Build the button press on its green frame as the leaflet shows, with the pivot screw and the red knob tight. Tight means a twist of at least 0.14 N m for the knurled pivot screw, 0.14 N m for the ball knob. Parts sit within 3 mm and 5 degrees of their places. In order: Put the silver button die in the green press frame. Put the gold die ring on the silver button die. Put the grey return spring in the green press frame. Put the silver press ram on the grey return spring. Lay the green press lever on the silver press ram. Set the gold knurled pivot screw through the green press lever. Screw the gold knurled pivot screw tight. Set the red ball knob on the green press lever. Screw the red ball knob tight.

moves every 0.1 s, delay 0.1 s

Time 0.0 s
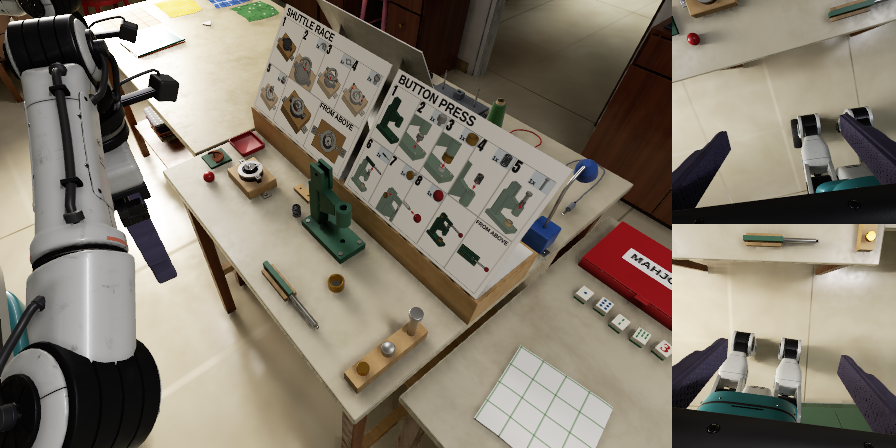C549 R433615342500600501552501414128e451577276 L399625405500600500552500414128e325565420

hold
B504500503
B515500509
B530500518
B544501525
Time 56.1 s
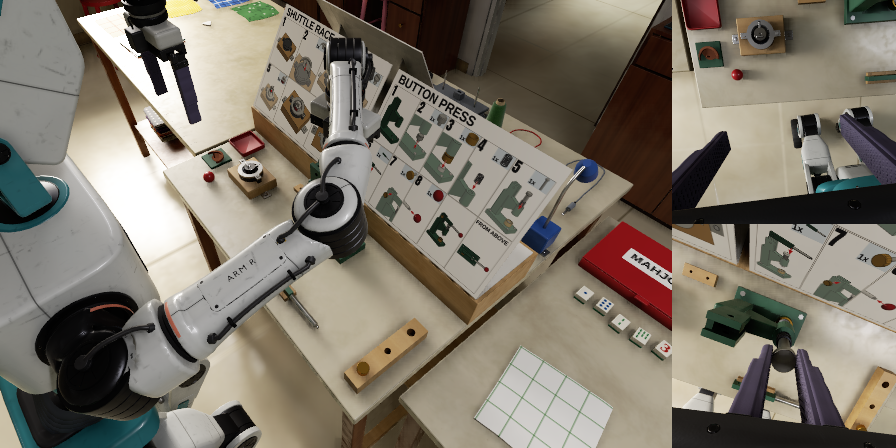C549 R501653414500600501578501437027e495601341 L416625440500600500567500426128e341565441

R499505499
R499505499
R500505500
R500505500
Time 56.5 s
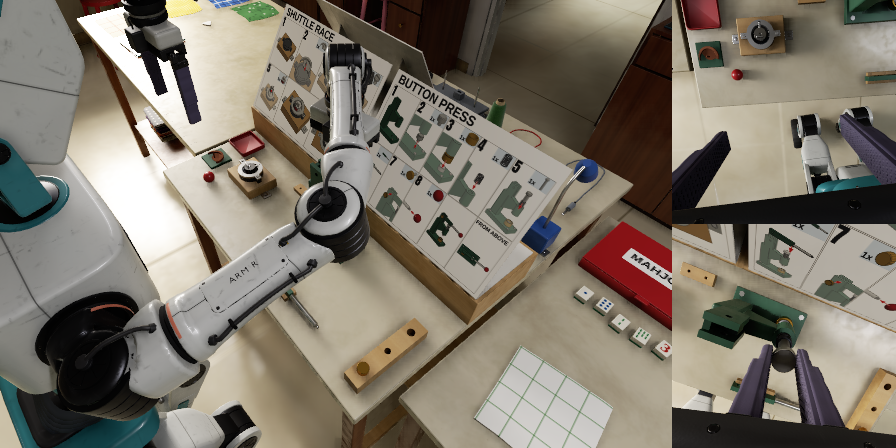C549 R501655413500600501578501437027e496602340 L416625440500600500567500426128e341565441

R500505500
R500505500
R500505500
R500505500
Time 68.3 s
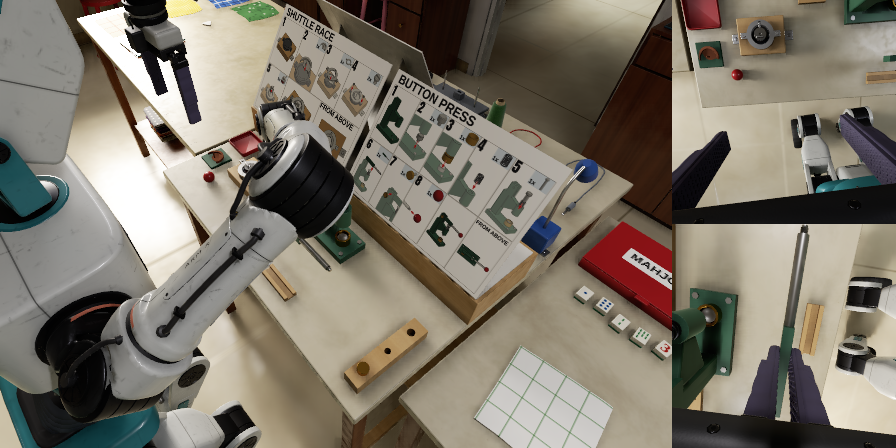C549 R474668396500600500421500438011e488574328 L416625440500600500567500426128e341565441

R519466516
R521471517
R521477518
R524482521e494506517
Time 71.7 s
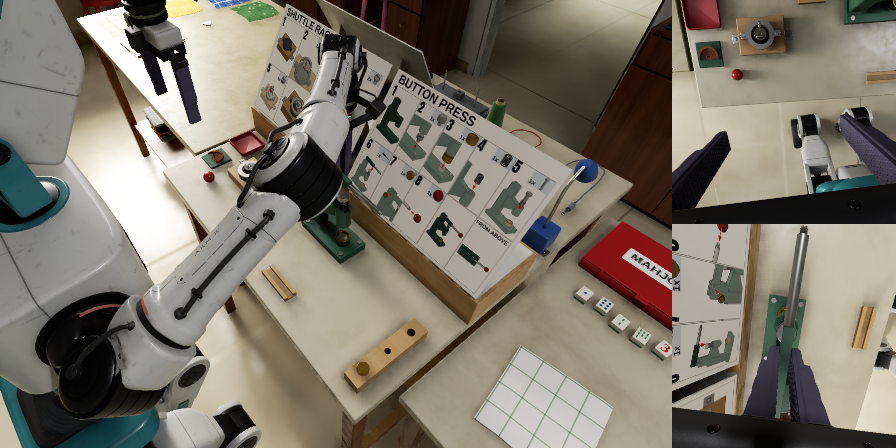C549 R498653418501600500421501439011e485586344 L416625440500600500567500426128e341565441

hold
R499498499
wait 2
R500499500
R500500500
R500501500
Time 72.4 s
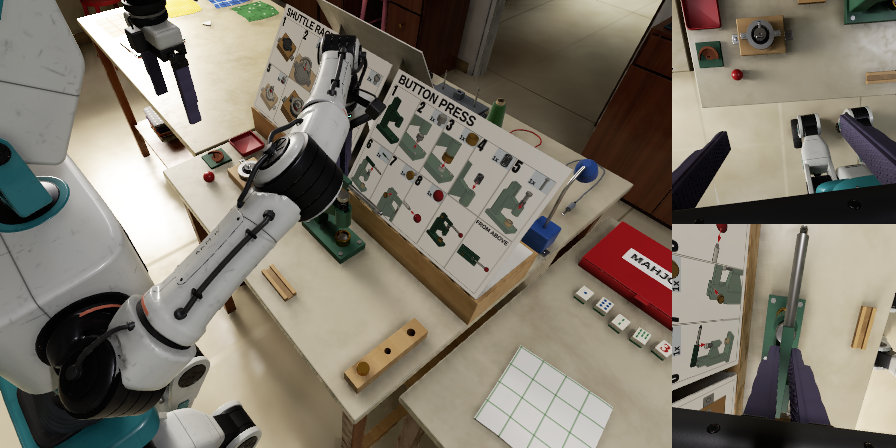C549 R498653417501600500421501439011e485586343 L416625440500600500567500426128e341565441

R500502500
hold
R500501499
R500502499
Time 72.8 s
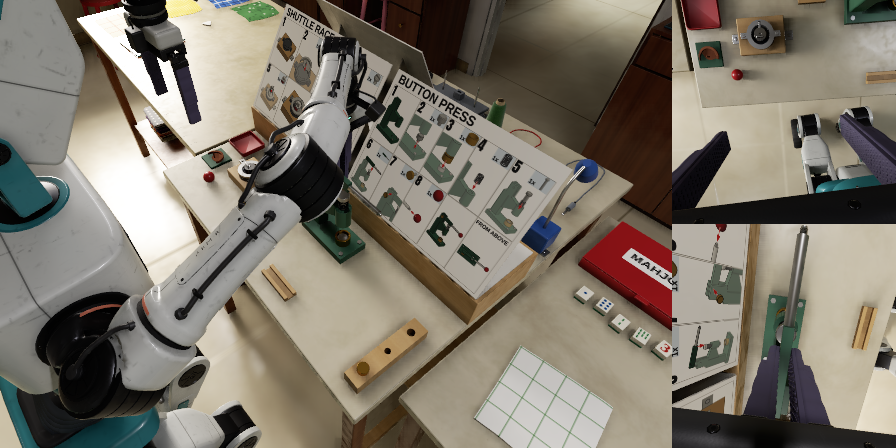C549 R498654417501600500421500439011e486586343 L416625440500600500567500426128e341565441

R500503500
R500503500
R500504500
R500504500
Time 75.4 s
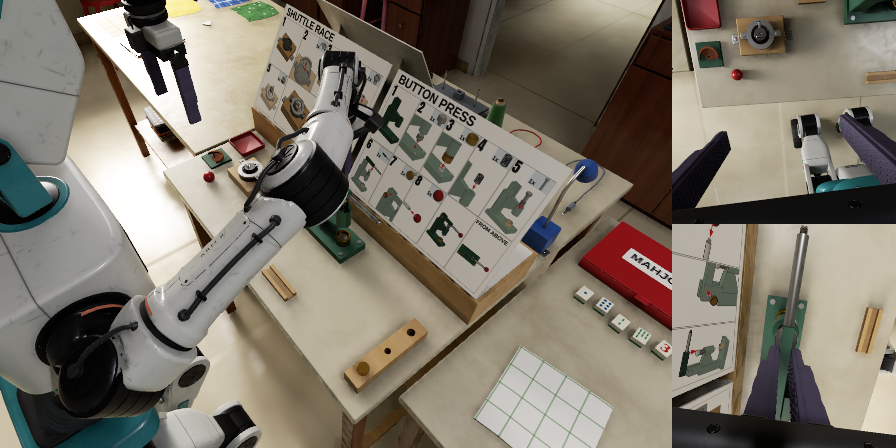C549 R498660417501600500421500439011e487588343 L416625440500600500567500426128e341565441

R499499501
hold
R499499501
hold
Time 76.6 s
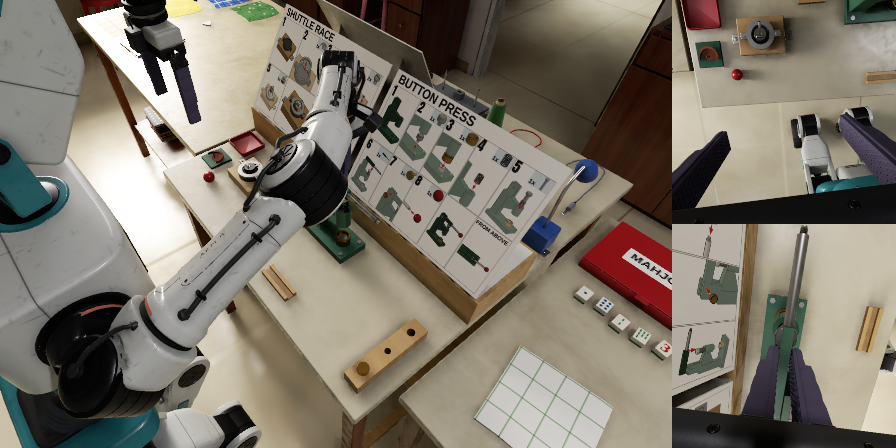C549 R498660418501600500421501439024e487588344 L416625440500600500567500426128e341565441

hold
hold
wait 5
R500495500500500500504
R500490500
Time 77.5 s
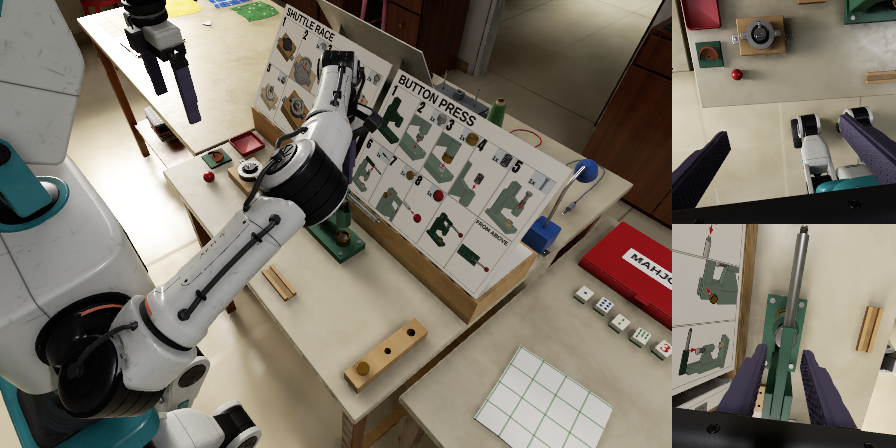C549 R498660418501600500421500439039e487588344 L416625440500600500567500426128e341565441

R499487500
R499488500
R500488500
R500488499
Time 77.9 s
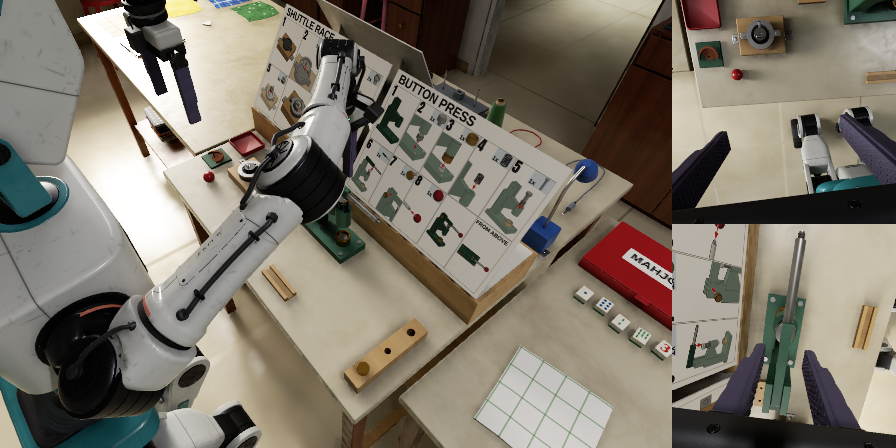C549 R497655418501600500421501439043e486587344 L416625440500600500567500426128e341565441

R497491493500497500500
R493494487500493500500
R490495480500489500500
R489494474500486500500e509485472
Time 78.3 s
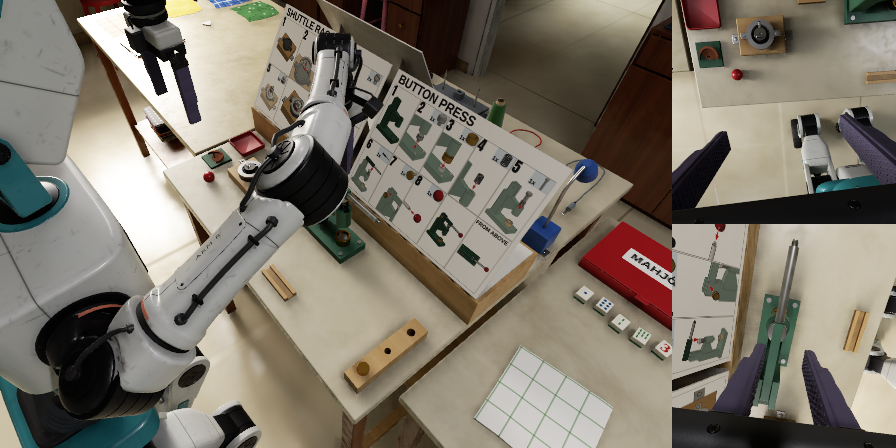C549 R495651414501600500426501433043e487584340 L416625440500600500567500426128e341565441

R491496469500484500500
R494499467500483500500
R497503464499482501500
R499505463499481501500
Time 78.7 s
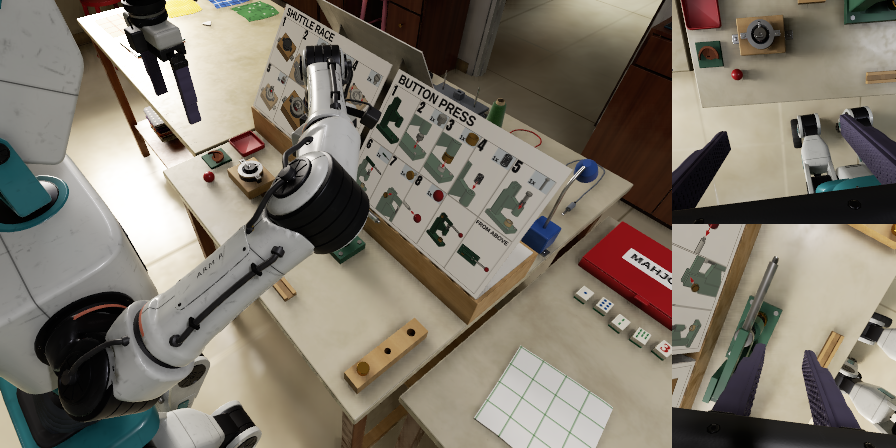C549 R492650400501600501444502417043e492579326 L416625440500600500567500426128e341565441

R501508461499481500500
R503509459499482500500e510503461
R504511459499482501500
R505513459499482501500
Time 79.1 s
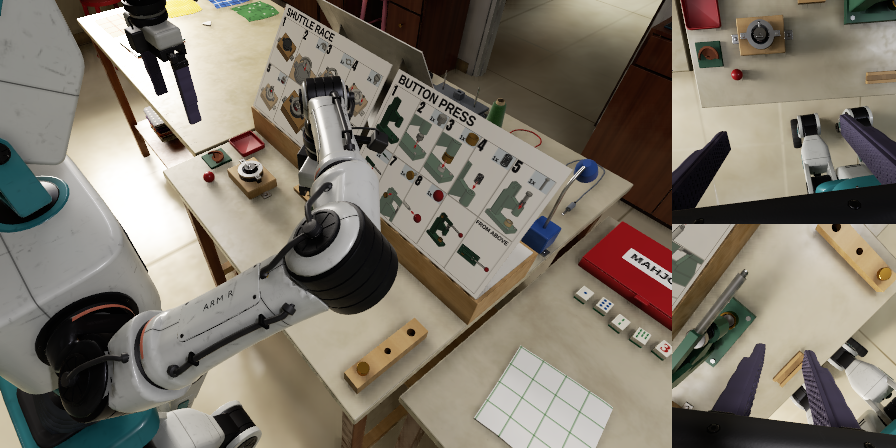C549 R493654382501600501470502404043e498580310 L416625440500600500567500426128e341565441

R506514459499482500500
R507515459499481500500
R508517460499481500500e504516461
R509519461499482500500
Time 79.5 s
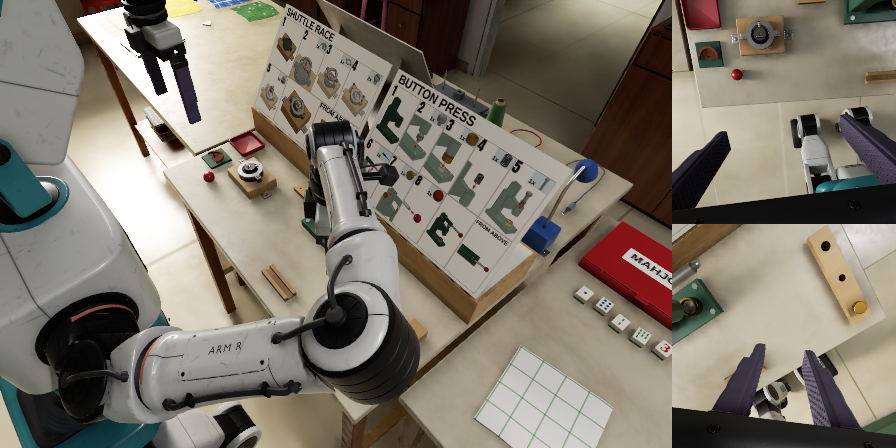C549 R496660364501600501499501400043e502586292 L416625440500600500567500426128e341565441

R510520463499482500500
R510521464499482500500
R511522466499482500500
R512523468499482500500
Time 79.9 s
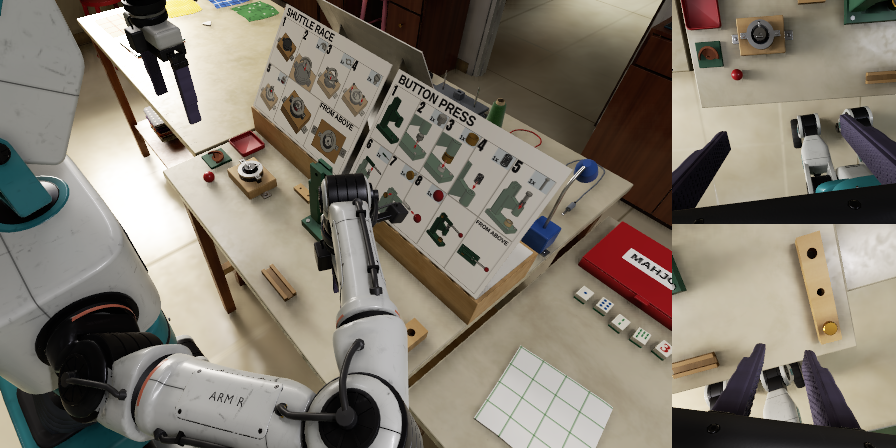C549 R501669348500600501527501404043e502596275 L416625440500600500567500426128e341565441

R512523471499482500500
R512524475500482500500
R512527481500485500500
R510528486499488500500
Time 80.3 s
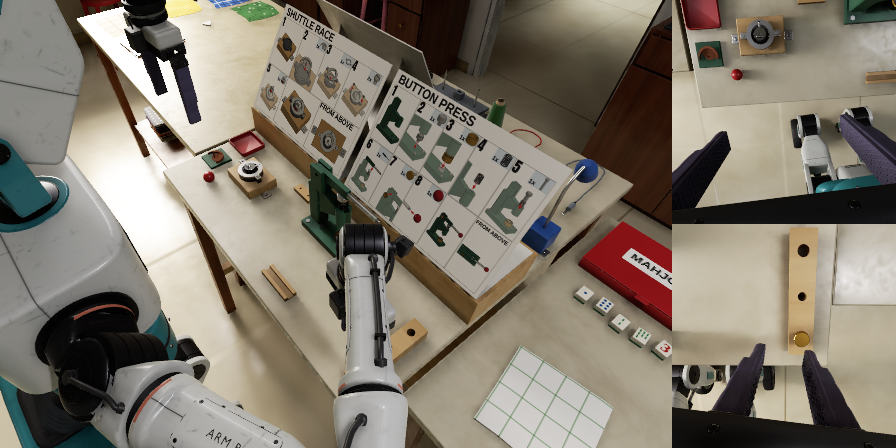C549 R506680336500600502552502414043e500606262 L416625440500600500567500426128e341565441

R508524490499491499500
R506518493500494499500
R503510497
hold
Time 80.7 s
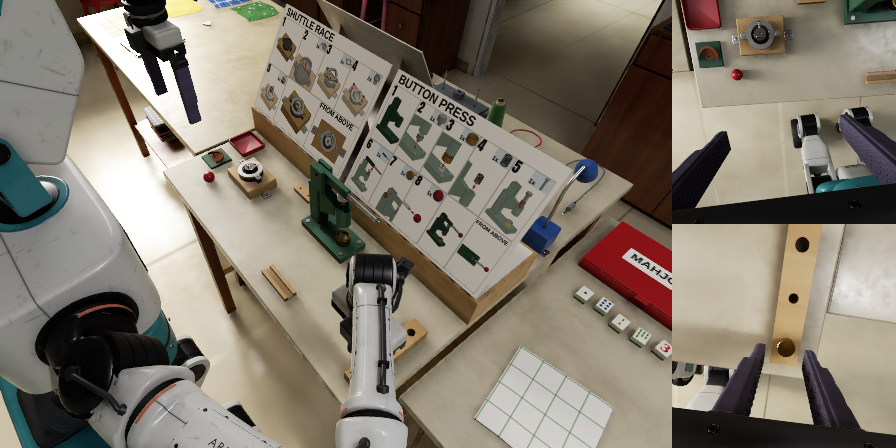C549 R509689332500600501562501421043e499611259 L416625440500600500567500426128e341565441

R500500500500500500500
hold
hold
R500503500
R500506500
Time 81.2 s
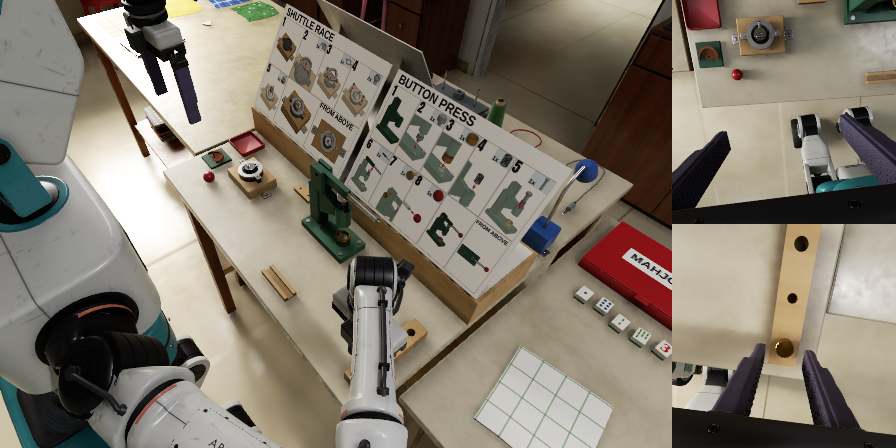C549 R509690332500600501562501421043e498612258 L416625440500600500567500426128e341565441

R500510500e501507501
R501513500
R501514499
R500513499
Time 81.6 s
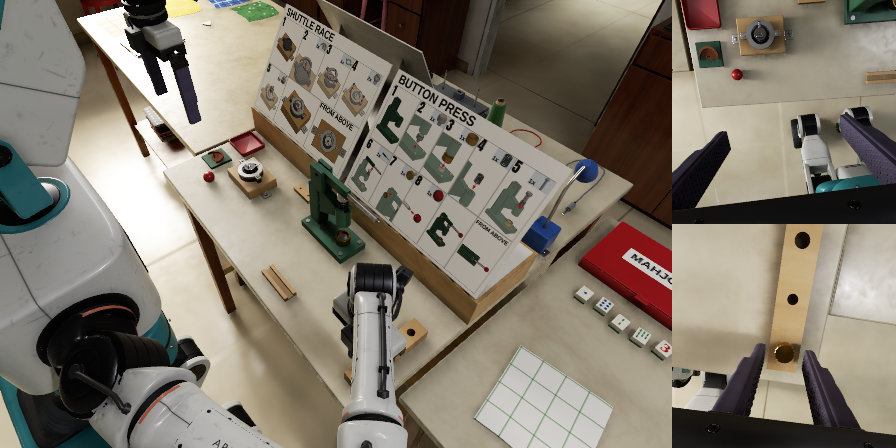C549 R510695332500600501562501421043e499614259 L416625440500600500567500426128e341566441

R499511500
R499507500
R500503500
hold
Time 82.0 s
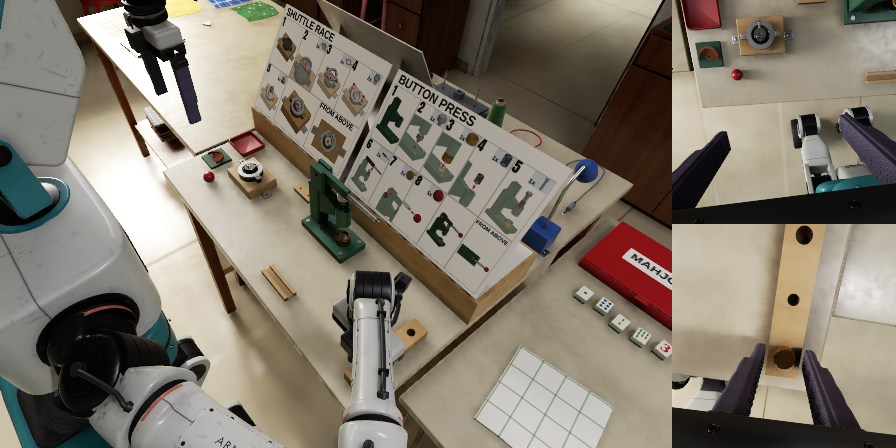C549 R509699331500600501562501421043e499615259 L416625440500600500567500426128e341565441

hold
R500501499500500500460
R500502499500500500460
R500501500500500500460
R500500500500500500471
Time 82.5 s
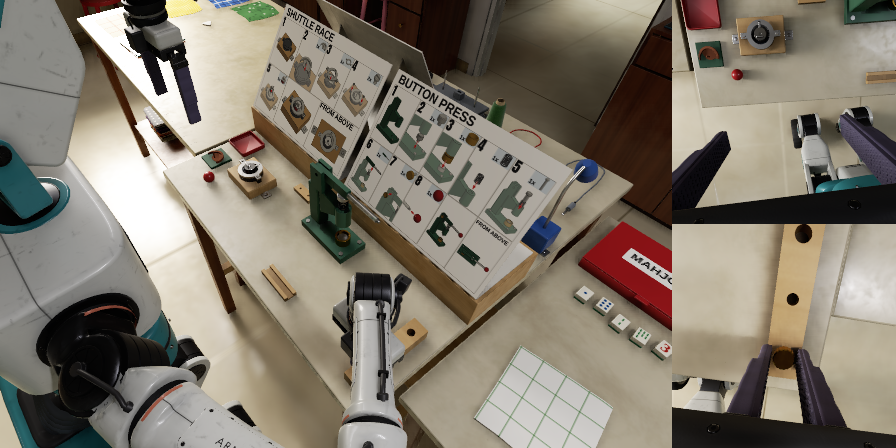C549 R510699331500600501562501421024e499615259 L416625440500600500567500426128e341565441

hold
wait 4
R500494500
R500489500
R500486500
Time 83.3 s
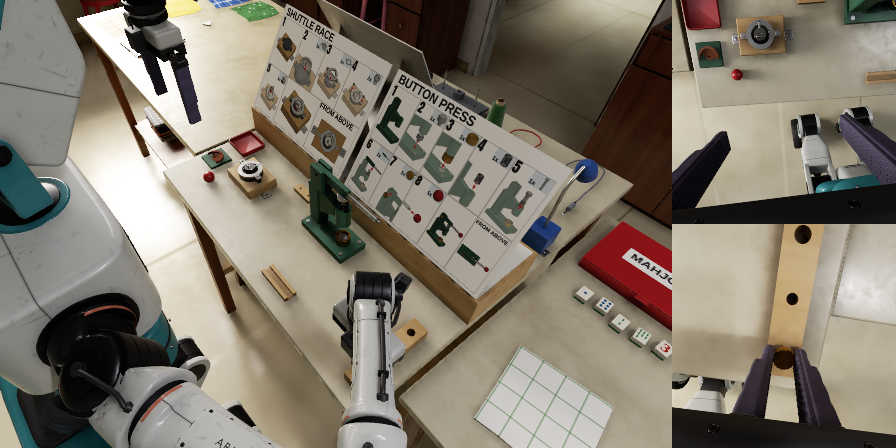C549 R510698331500600501562501421023e499615259 L416625440500600500567500426128e341565441

R500486500
R500486501
R500486501
R502485504500500499500
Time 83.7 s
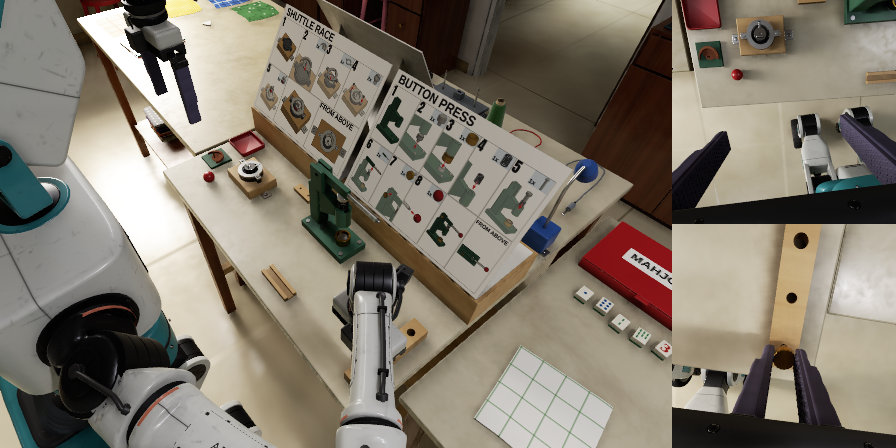C549 R509691331500600501562501421023e498614258 L416625440500600500567500426128e341565441

R504484509501500498500
R504481515503500497500
R504479520504500495500
R502482527505500493500
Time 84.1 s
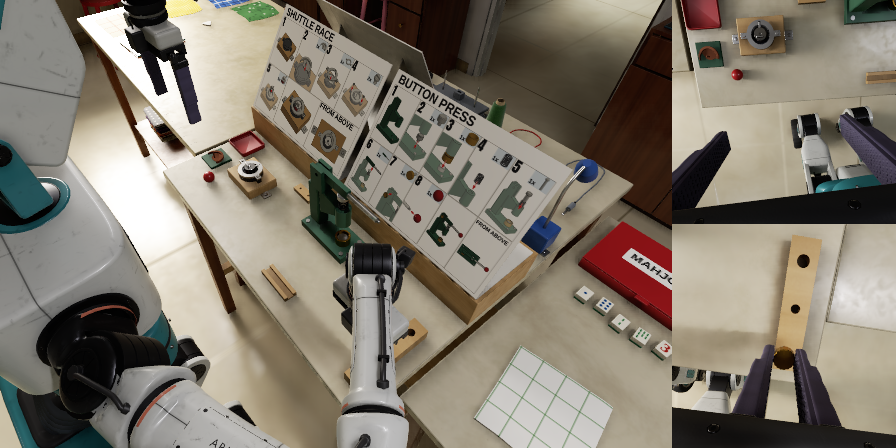C549 R511684336504600504562501421023e499612260 L416625440500600500567500426128e341565441

R499486534507500492500
R495489540508500491500
R492491543508500490500e510484528
R490492545508500490500
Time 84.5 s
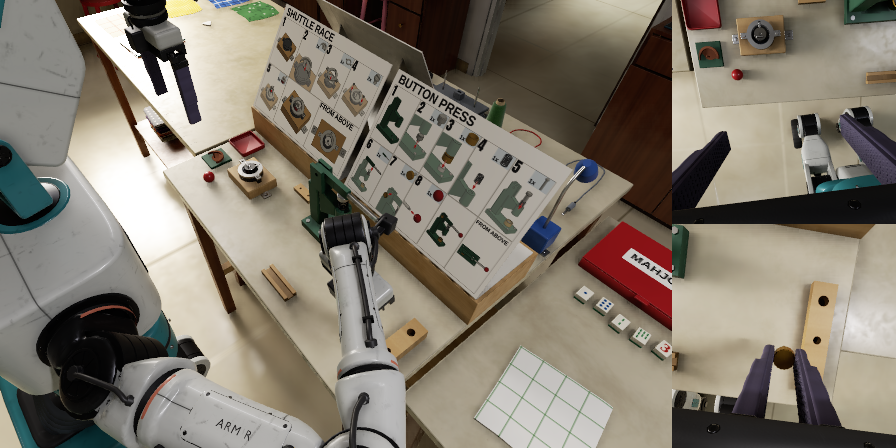C549 R510678352517598514562500421023e502608267 L416625440500600500567501426128e341565441

R488492546508500491500
R487493544508500491500
R486493541508499491500e504487538
R486493536508499490500
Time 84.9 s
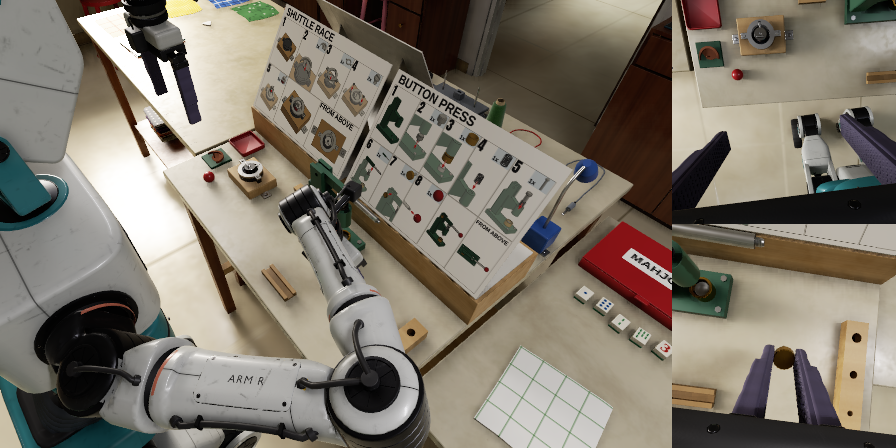C549 R504675371531592524562500421023e506601283 L416625440500600500567501426128e341565441

R486493531509500489500
R486493527510500488500
R487493524510500488500e497494532
R486493522510500487500
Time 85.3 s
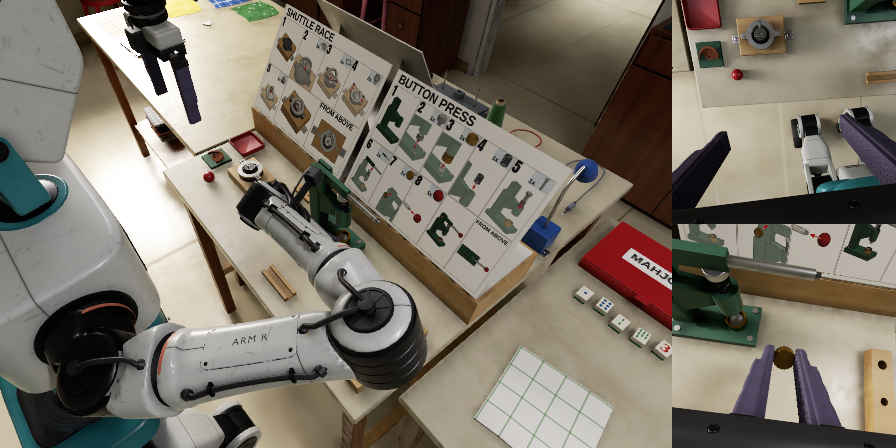C549 R498672385546581536562500421023e507597299 L416625440500600500567501426128e341564441

R485492521510500487500
R484492520510500488500
R484493519510499488500
R484493518510499487500e486502545
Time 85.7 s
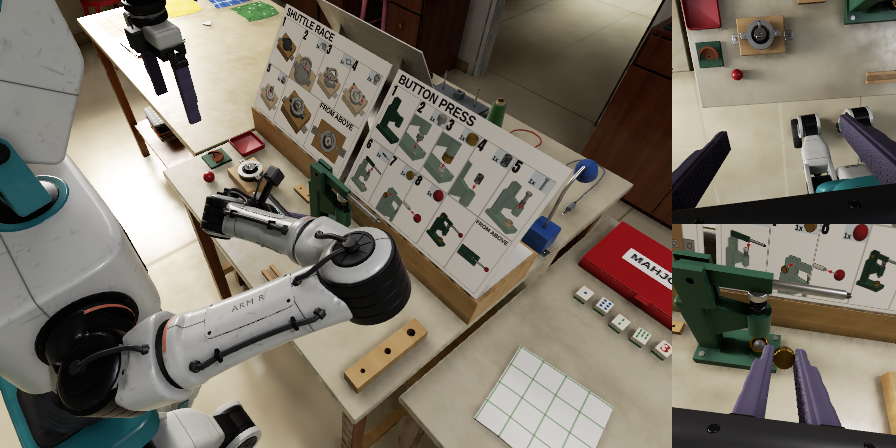C549 R491668394560565548562501421023e504596316 L416625440500600500567500426128e341565441

R485493518510500487500
R486493518510500487500
R486493518510500487500
R487493519510500487500e476510541
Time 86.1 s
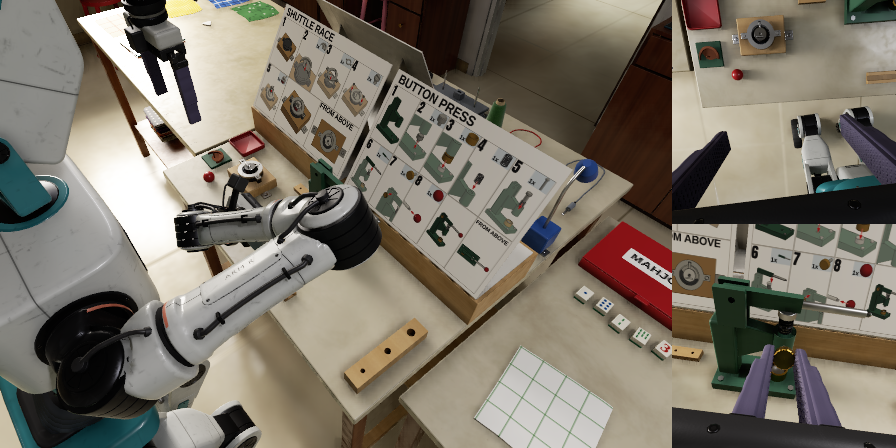C549 R485666402570543556562500422023e498599335 L416625440500600500567501426128e341565441

R489493521510500487500
R490494522509500487500
R491495521509500488500e475512530
R493495519509500489500e471503528
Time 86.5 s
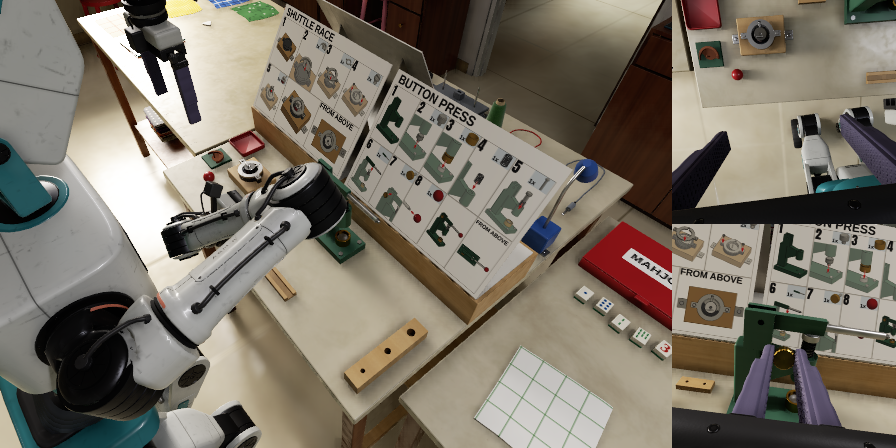C549 R480663411577520561562500422023e487604352 L416625440500600500567501426128e341565441

R494495518508500490500e466494525
R496495514506500492500e469492519
R498497510504500494500e478494513
R499498505
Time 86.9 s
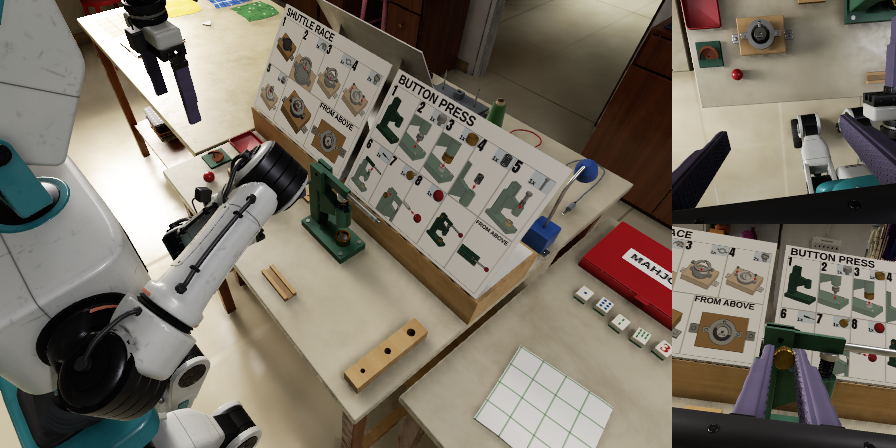C549 R478661418578502562562500422023e474603362 L416625441500600500567500426128e341565441

hold
hold
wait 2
R503500502
R505500503501499499500e506503497
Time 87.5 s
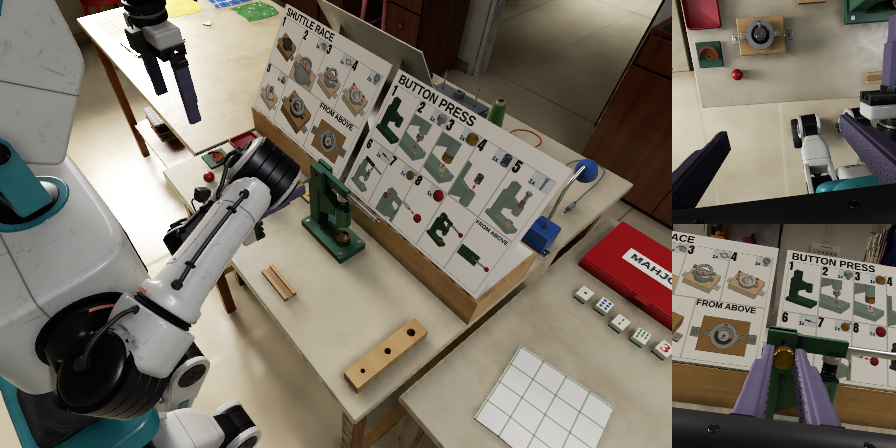C549 R477661419578500562562500422023e471603364 L416625440500600500567500426128e341565441

R505499504
R505499503e507504497
R503499502
R501501501
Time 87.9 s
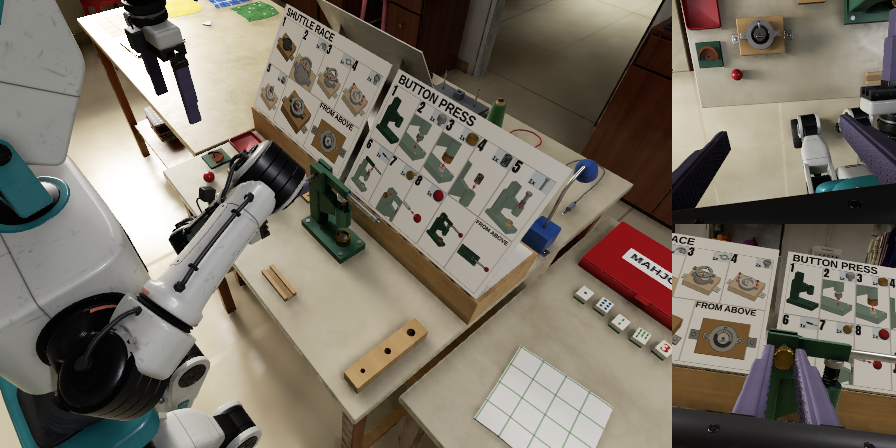C549 R480660421578499563563500422023e473604363 L416625440500600500567500425128e341565441

hold
hold
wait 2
R501499500
hold
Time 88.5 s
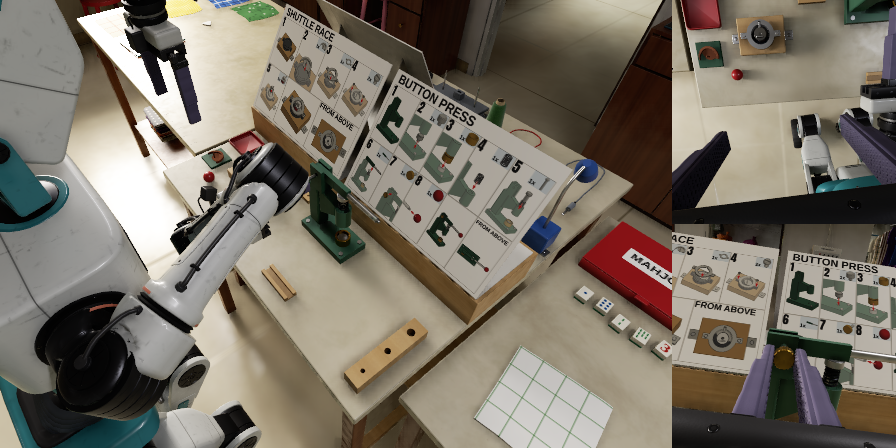C549 R480661421578499563563500422023e474604363 L416625440500600500567500426128e341565441

R501500501
R502500501
R502500501
R502500501
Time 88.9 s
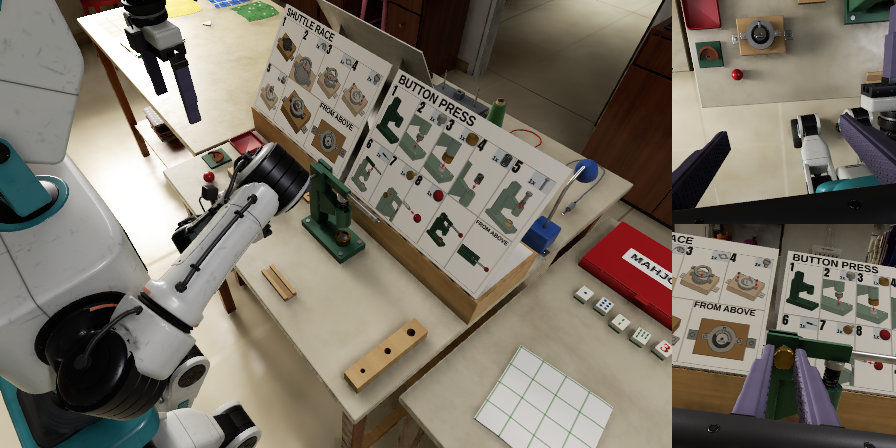C549 R481660421578499563563500422023e474604362 L416625440500600500567500426128e341565441

hold
R501500501
R502500502
R502499502
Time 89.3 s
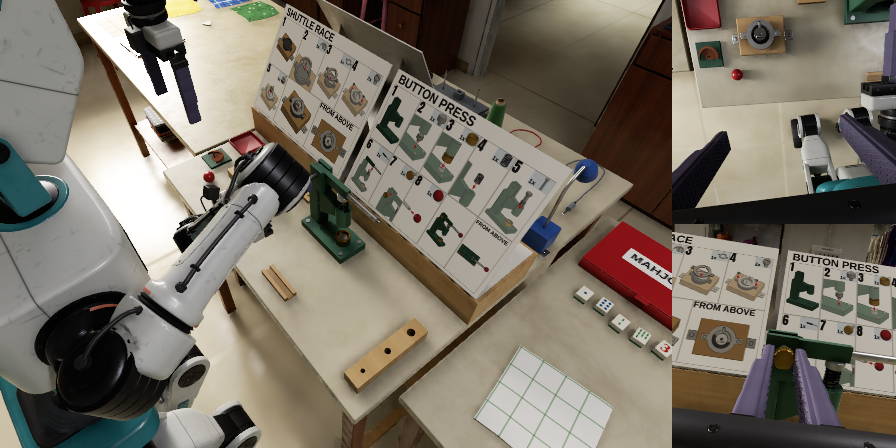C549 R481660422578499563563500422023e474604362 L416625440500600500567500426128e341565441

R502499501
R502500501
R502500501
R502500501
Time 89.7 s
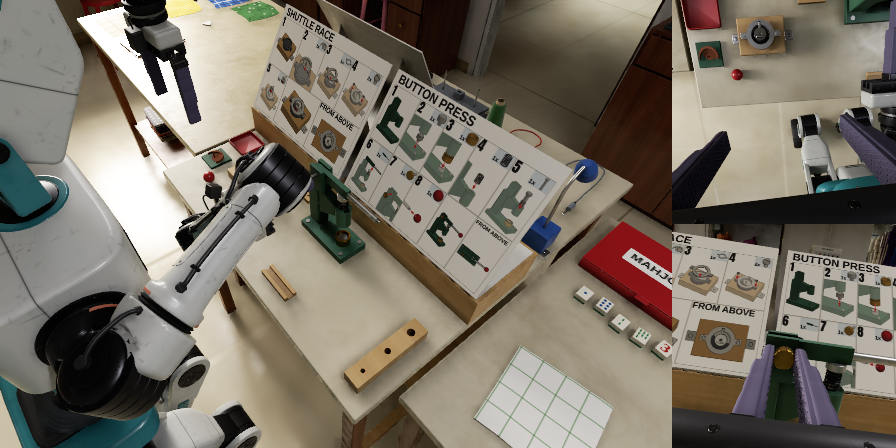C549 R482660423578499563563500422023e475604362 L416625440500600500567500426128e341565441

R502500501
R502500501500501500500
R502500502e504504498
R503500502
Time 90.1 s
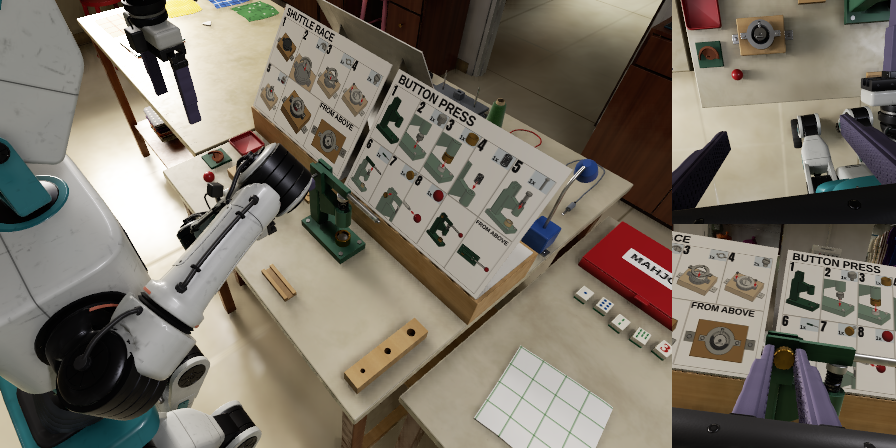C549 R483660423578499562562500422023e475604362 L416625440500600500567500426128e341565441

R503500502e507506496
R503500501
R502500501
R502500501
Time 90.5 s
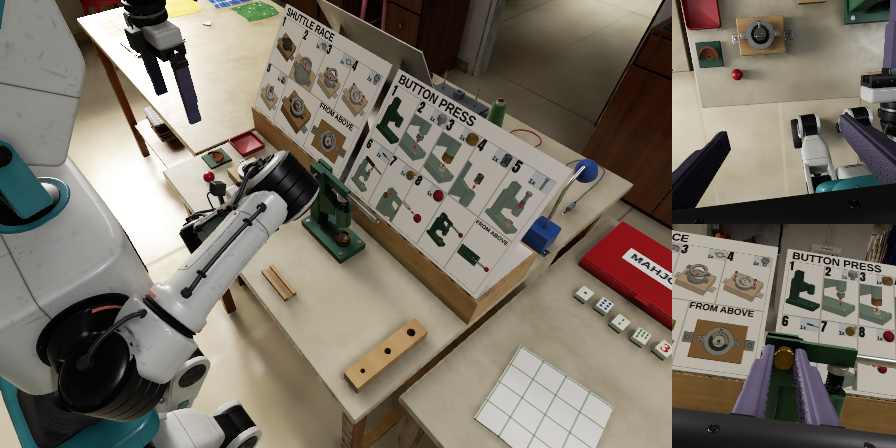C549 R484660424578499562562500422023e478606360 L416625440500600500567500426128e341566441

R503500502
hold
R502500501
hold
